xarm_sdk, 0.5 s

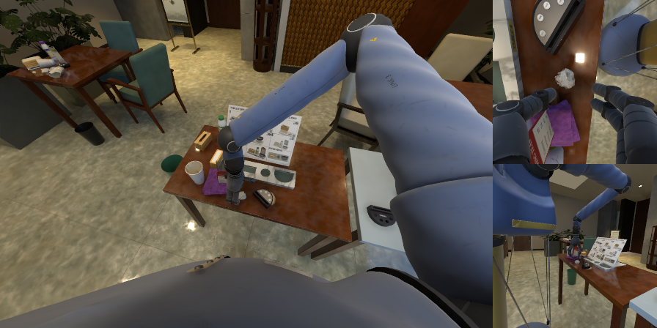R 498 78 844, 0 0 -100, -98 21 0, 62, tips 0 -45 176, 15 40 178, -15 40 178. Base. Camera 131 3 1587, 59 5 -80, 8 -100 0
arm.set_servo_cartesian([498.3, 77.5, 844.1, 179.8, -0.1, -102.2])
arm.set_gripper_position(348)
arm.move_thumb(0.0, -44.8, 176.3)
arm.move_index(15.2, 40.0, 177.6)
arm.move_middle(-15.2, 40.1, 177.6)
base.move(0.0, 0.0, 0.0)

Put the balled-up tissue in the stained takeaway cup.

arm.set_servo_cartesian([520.7, 58.3, 829.1, 179.9, 0.1, -95.4])
arm.set_gripper_position(376)
arm.move_thumb(0.0, -45.8, 176.3)
arm.move_index(15.2, 44.1, 177.6)
arm.move_middle(-15.2, 44.1, 177.6)
